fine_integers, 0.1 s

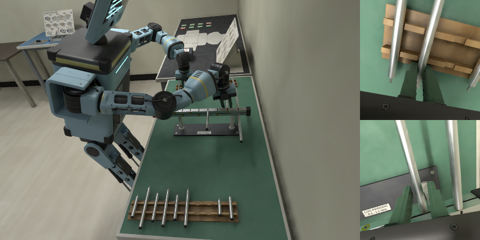R 613 12 111, 17 1 -99, 99 0 17, 24. L 350 363 26, -7 -1 -100, 99 10 -7, 10. Base. Camera 581 -953 808, -17 77 -61, 98 12 -12
61271,1222,11141,21350,21348,1874,2446,34959,36255,2602,-20699,-22993,828,1031,0,0,0

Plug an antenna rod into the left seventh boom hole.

61194,1217,11459,21367,21349,1894,2446,34957,36257,2753,-20703,-23006,808,46,-5,-2,-1
